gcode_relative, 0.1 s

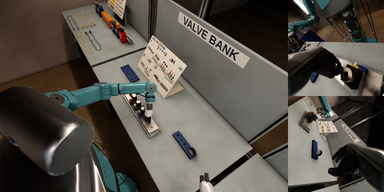R 481 -260 172, 50 18 -85, 45 78 44, 30, tips 15 24 125, 24 69 125, 6 69 125. L 461 209 59, 0 0 -100, 48 88 0, 7, tips 20 -36 124, 24 -58 125, 6 -57 125. Base. Camera 182 -229 977, 30 53 -79, 87 -49 0

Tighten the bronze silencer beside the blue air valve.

T1 G91 G1 X0.0 Y0.0 Z0.0 A0.0 B0.0 C0.0 S30.0
T2 G91 G1 X0.1 Y0.2 Z-0.8 A0.2 B-0.5 C8.8 S8.9
T2 M100 (thumb) 0.0 1.2 0.0
T2 M100 (index) -0.2 -1.3 0.1
